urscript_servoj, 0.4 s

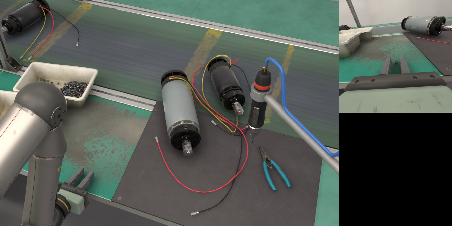R joints 10 64 5 138 -6 -102 -7, 516 -18 16, 98 -1 -17, -1 -100 0, 22. Torso joints 469. Base. Camera -70 -536 975, 66 28 -70, 38 -93 -2
servoj([0.1712, 1.1191, 0.0879, 2.4144, -0.1131, -1.7738, -0.1242])
rq_move(204)
set_torso([0.469])
set_base([0.000, 0.000, 0.0000])

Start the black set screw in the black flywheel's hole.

servoj([0.1705, 1.1321, 0.0868, 2.4066, -0.1141, -1.7789, -0.1247])
